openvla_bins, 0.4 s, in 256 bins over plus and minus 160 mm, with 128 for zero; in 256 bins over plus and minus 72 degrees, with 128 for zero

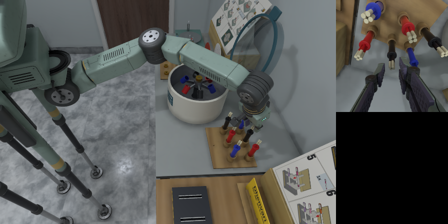R 313 46 716, 35 44 83, -46 -68 56, 28. Base. Camera 732, 1 -64 -77

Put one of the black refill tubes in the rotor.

128 137 139 128 127 127 17 128 128 128
